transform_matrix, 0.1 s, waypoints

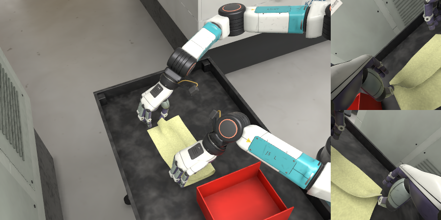R 695 -230 890, 11 2 -99, 98 17 11, 35, tips 15 23 122, 21 72 123, 4 73 123, -13 73 119, -28 74 108. L 681 -6 890, 11 -1 -99, -99 9 -11, 34, tips 15 -23 122, 21 -72 123, 4 -72 123, -13 -73 119, -27 -75 108. Camera 853 438 1698, -19 -64 -74, -93 36 -8
right matrix: -0.169 0.980 0.108 0.695 0.986 0.168 0.016 -0.230 -0.003 0.109 -0.994 0.890; gripper: 0.035; thumb: 0.015 0.023 0.122; index: 0.021 0.072 0.123; middle: 0.004 0.073 0.123; ring: -0.013 0.073 0.119; little: -0.028 0.074 0.108
left matrix: -0.090 -0.990 0.107 0.681 -0.996 0.089 -0.014 -0.006 0.004 -0.107 -0.994 0.890; gripper: 0.034; thumb: 0.015 -0.023 0.122; index: 0.021 -0.072 0.123; middle: 0.004 -0.072 0.123; ring: -0.013 -0.073 0.119; little: -0.027 -0.075 0.108

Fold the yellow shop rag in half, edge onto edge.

right matrix: -0.169 0.980 0.107 0.701 0.986 0.168 0.014 -0.239 -0.004 0.108 -0.994 0.920; thumb: 0.015 0.022 0.122; index: 0.021 0.073 0.123; middle: 0.004 0.071 0.123; little: -0.028 0.074 0.107
left matrix: -0.090 -0.990 0.107 0.685 -0.996 0.089 -0.014 0.004 0.004 -0.107 -0.994 0.920; gripper: 0.035; middle: 0.004 -0.072 0.122; ring: -0.013 -0.073 0.120; little: -0.028 -0.073 0.108
